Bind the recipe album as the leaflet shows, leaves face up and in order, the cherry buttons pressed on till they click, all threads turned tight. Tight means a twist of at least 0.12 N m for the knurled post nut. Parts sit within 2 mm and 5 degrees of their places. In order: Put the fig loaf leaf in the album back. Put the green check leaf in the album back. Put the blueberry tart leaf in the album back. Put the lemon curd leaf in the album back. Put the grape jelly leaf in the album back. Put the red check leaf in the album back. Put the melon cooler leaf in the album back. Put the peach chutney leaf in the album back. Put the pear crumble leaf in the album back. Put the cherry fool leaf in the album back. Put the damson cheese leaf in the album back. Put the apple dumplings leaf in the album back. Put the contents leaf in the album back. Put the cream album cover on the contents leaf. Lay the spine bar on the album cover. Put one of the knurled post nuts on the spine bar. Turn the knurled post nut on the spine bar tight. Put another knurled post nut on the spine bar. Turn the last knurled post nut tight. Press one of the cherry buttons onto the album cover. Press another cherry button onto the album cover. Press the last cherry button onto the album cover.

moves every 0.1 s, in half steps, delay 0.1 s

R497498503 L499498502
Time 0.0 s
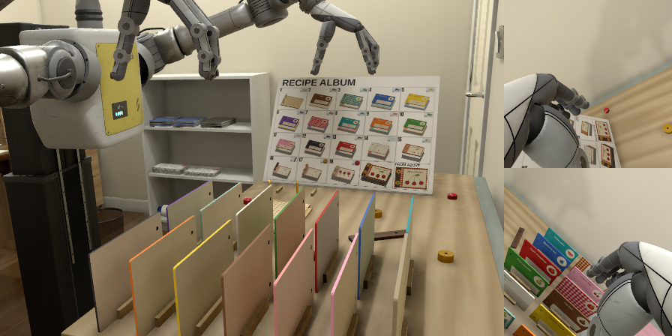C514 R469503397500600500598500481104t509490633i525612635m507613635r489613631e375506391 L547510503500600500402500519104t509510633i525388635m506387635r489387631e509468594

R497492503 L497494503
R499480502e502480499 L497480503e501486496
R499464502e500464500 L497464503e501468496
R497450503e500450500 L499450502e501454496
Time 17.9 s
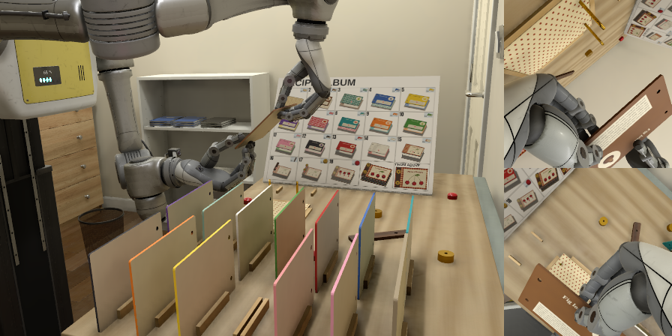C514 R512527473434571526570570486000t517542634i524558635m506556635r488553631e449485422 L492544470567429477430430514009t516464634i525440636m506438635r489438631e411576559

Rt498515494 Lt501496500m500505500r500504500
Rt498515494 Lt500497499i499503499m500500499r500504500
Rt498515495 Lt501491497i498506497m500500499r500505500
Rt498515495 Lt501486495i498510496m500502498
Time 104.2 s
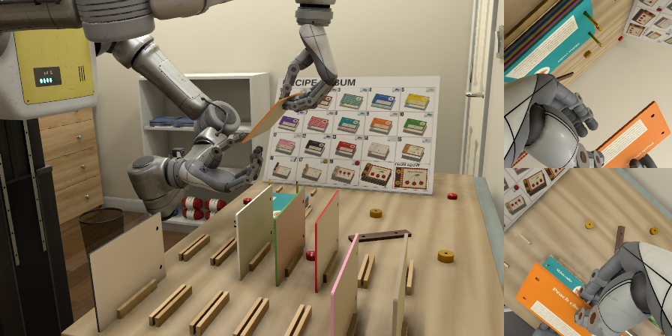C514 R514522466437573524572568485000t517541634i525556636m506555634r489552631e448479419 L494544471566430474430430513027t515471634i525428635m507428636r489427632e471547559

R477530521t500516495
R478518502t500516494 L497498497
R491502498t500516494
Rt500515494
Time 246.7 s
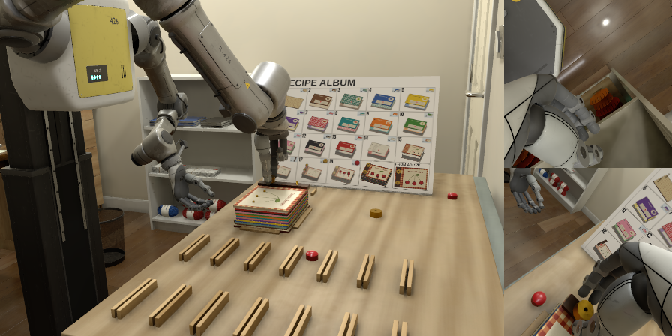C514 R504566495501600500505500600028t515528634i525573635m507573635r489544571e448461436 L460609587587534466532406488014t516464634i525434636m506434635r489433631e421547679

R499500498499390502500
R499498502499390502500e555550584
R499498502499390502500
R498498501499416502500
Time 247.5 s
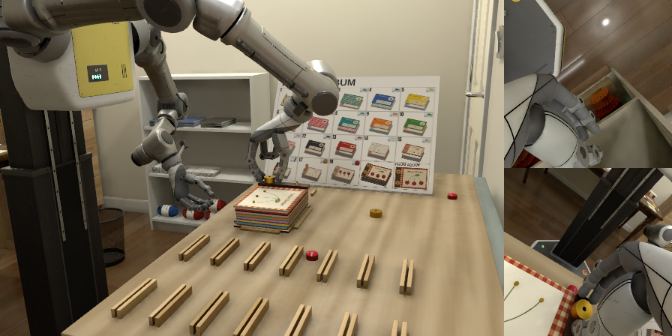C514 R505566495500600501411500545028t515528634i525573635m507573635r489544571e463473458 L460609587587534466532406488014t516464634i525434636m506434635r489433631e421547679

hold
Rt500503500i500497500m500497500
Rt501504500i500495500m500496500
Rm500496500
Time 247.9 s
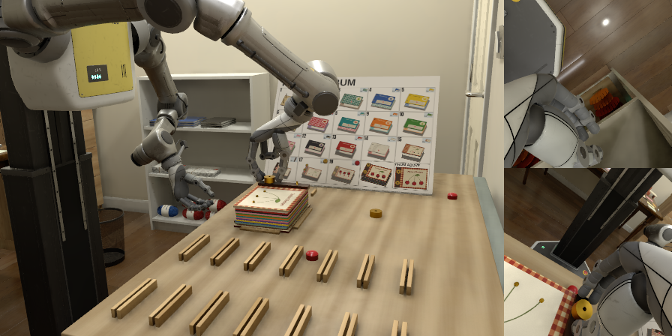C514 R505566495500600500411500545027t515529634i525572635m507572635r489544571e463473458 L460609587587534466532406488014t516464634i525434636m506434635r489433631e421547679

R498498499500502500500t500499500i500495500m500496500
R498498499500528500500t500503500i500499500m500499500
R498498499500570500500t501514496i499495498m499495498r500500498
R495498497500600500500t503527491i498488496m499489495r500500497
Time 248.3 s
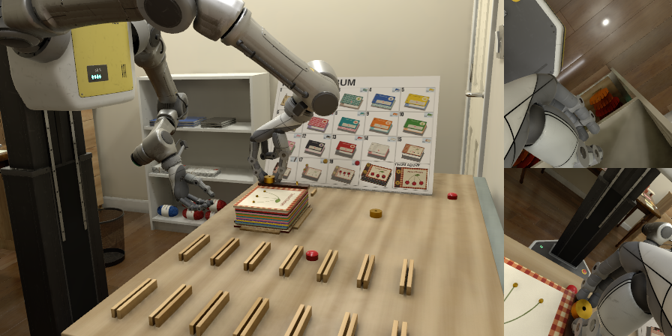C514 R505566495500600500414500551021t515530634i526567636m507567635r489544571e462473457 L460609587587534466532406488014t516464634i525434636m506434635r489433631e421547679

R494498495502610499500t503531488i498485494m499487494r500500497
R493498498501612498500t503528489m500489495r500500497e441476413
R494498500501612498500t502527490r500500497
R494496500502612499500t502526490i497487495m500490496r500500497
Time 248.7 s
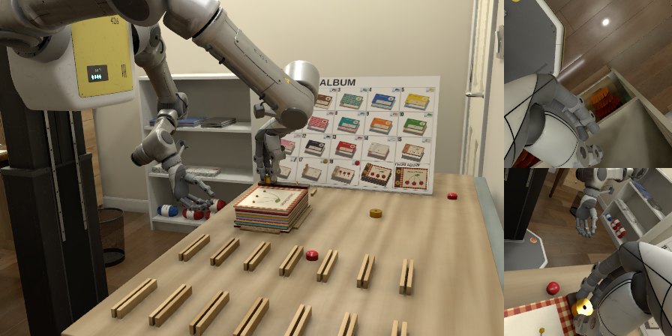C514 R505567495500600499470501595015t516535633i526566635m506565634r489544568e453469440 L460609587587534466532406488014t516464634i525434636m506434635r489433631e421547679

R494496500502610499500t502524491i497488496m500491496r500500497
R494498500502612499500t501522492i497489497m500492497r500501497
R494498502501612498500t501520493i498489497m500493497r500501497
R493496504501606498500t501519494i498490497m500494498r500501497
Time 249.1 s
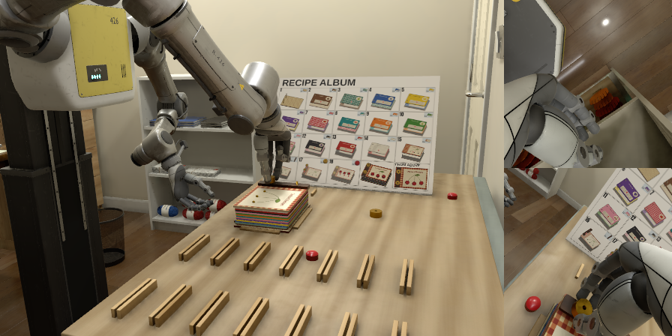C514 R505567494499600499546501589015t516534634i526566635m506565634r489544564e443462430 L460609587587534466532406488014t516464634i525434636m506434635r489433631e421547679

R495498504500598500500t501517495r500501498
R495498504500588500500t500516495i498491497m500495498
R495498504500582500500t500515495i498492497r500501499e522494527
R497498503499578498500t500514496i498493498m500496499e518522513
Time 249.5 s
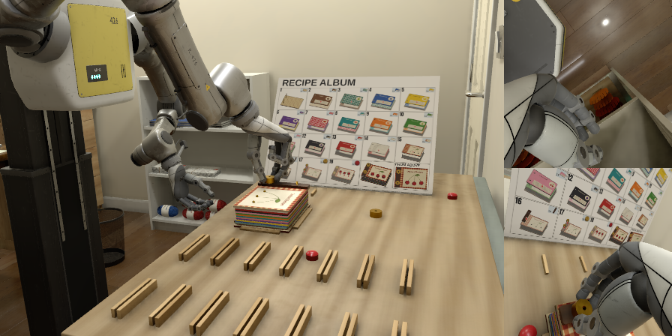C514 R505566494500600500592500538015t516534634i526566635m506565634r489546561e444455434 L460609587587534466532406488014t516464634i525434636m506434635r489433631e421547679

R495498504498578501500t500514496e521530515
R497498503498580501500t500515496
R497498505498586501500t500514496i499492497m500496498e545512556
R499498504498594501500t500513496
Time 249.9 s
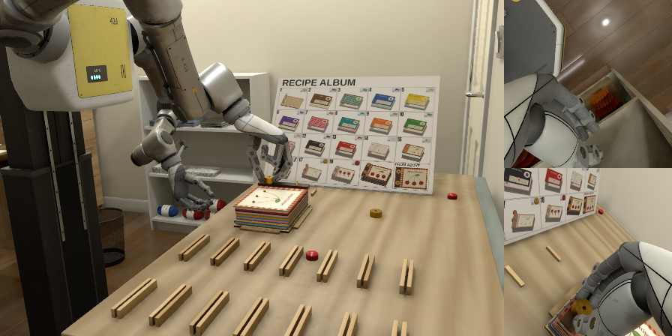C514 R505566494500600501599500483016t516534634i526567635m506565635r489546560e448459437 L460609587587534466532406488014t516464634i525434636m506434635r489433631e421547679

R499498504498602501500t499512496e551508575
R499498502498608501500t499512496i498494498m500497498
R499498502498610501500t499514496i498493498m500496498e546524578
R499498502496584501500t500516495i498492498
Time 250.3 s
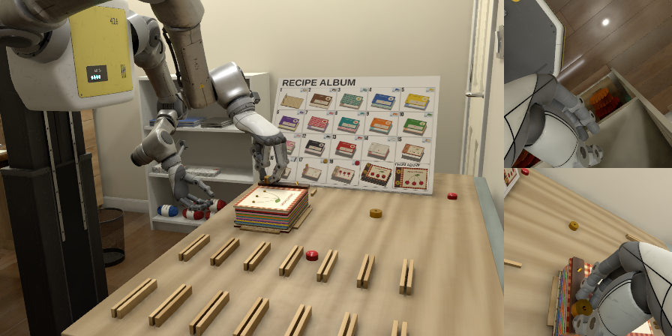C514 R505567495500600501565501424016t516534634i526566635m506565634r489546560e458462450 L460609587587534466532406488014t516464634i525434636m506434635r489433631e421547679

R497496503496542501500t500518494i498491497m500495498
R498498501498512501500t500517495i498490497m500494498
R498498501t499516495
Rt499515495i498490497
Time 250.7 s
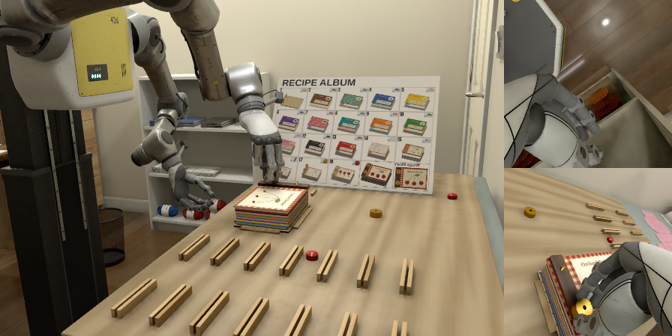C514 R505567495499600500532500405015t516535634i526567635m506566634r489546560e462464457 L460609587587534466532406488014t516464634i525434636m506434635r489433631e421546679

Rt500507498i499495499m500497499
Rt500499500i500500499m500500499
Ri500501500m500501500
R498498501502498499500t500499500
R499498498501470498500i500501500m500501500
R499498498499430498500t500498500i500501500m500501500e478482461
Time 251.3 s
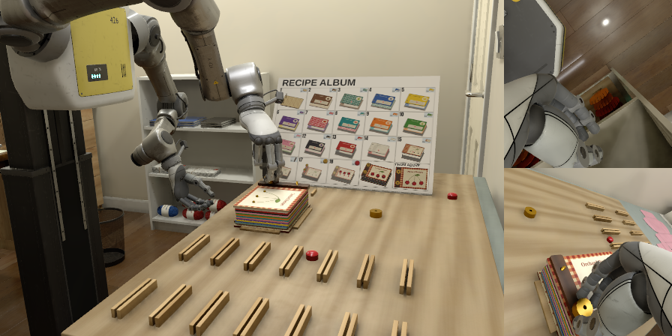C514 R505566495499600500532500405019t516533634i526569636m506567635r489546560e462464457 L460609587587534466532406488014t516464634i525434636m506434635r489433631e421546679

R498498499500400500500t499497500i500503500m500503500
R496498499500392500500t499497500m500503499e457480429
R493498498502390499500e448484421
R495500497502388499500i500501500m501502500r500498504
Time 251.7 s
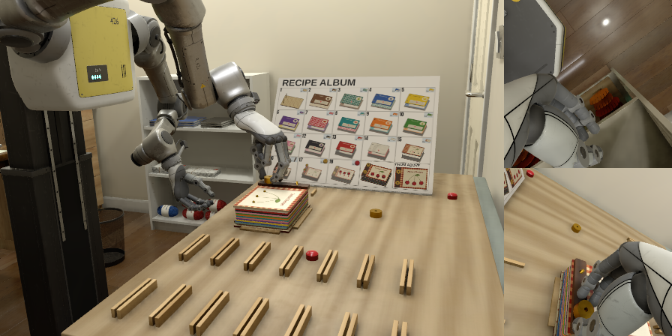C514 R505566495499600499574500432023t515531634i526571636m506570635r489546560e456460447 L460609587587534466532406488014t516464634i525434636m506434635r489433631e421547679

R495500497502388501500t500499500m501501501r500497507e443494425
R496500495502388501500r500497507
R497498497504388501500m500501501r500499506e453496447
R497498497504388501500r500500504
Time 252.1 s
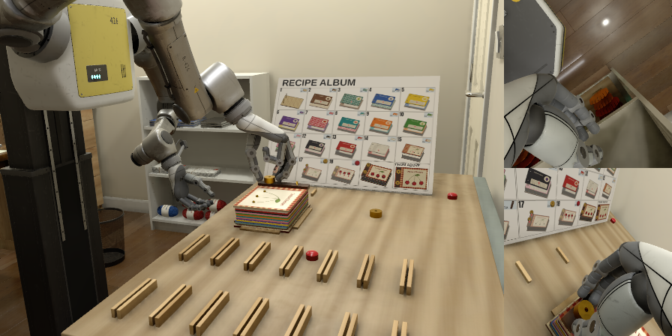C514 R505566495499600498599501514027t515529634i526572636m507572635r489543567e446458434 L460609587587534466532406488014t516464634i525434636m506434635r489433631e421547679

R497498497504388499500r500501503
R497498497502390501500
R499498496502390501500
R499498498502390501500e536532531
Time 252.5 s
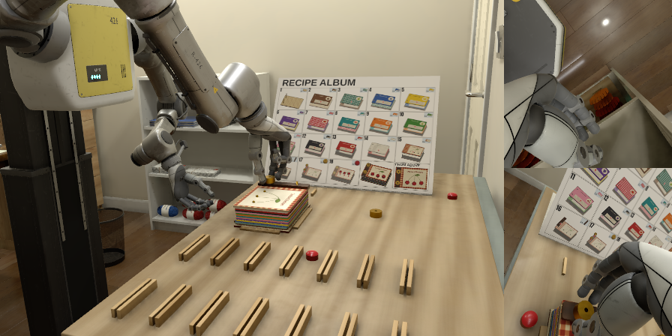C514 R504566495501600499568500574027t515529634i526572636m507573635r489543571e443459430 L460609587587534466532406488014t516464634i525434636m506434635r489433631e421547679

R499500498502388501500
R499500498501390502500
R500498500501390502500
R499498502499388502500e558548579
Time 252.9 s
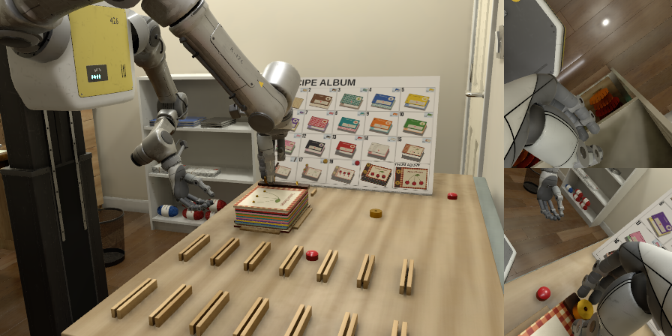C514 R505567494501600500486500599027t515529634i526572636m507573635r489544571e450465438 L460609587587534466532406488014t516464634i525434636m506434635r489433631e421547679

R499498502499390502500
R501498502499390502500
R501496502499416502500
R499498502497458503500
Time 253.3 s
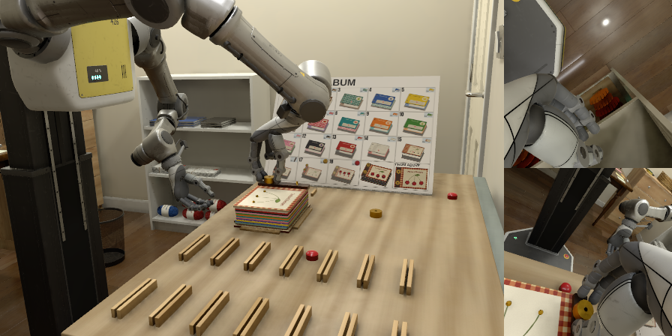C514 R505567494501600501420500561028t515529634i526572636m507573635r489544571e461472453 L460609587587534466532406488014t516464634i525434636m506434635r489433631e421547679

hold
hold
Rt500499500i500499500m500499500
Rt500503501i500496500m500496500
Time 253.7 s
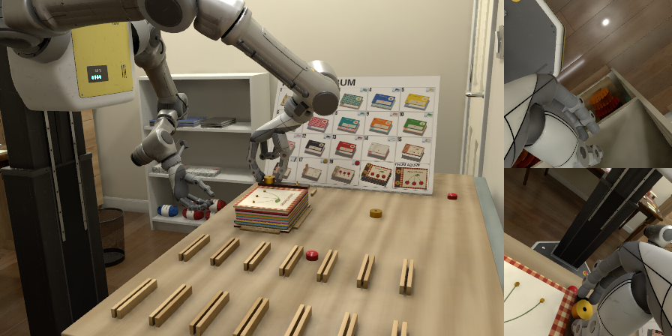C514 R505566495499600500411499545028t515529634i526572636m507573635r489544571e463473459 L460609587587534466532406488014t516464634i525434636m506434635r489433631e421547679

Ri500494500m500495500
R498498499499502498500t501504500i499494500m500495500
R498498499501510498500i499499500m500499500
R498498499502544499500t501510497i499496498m500496498r500500499
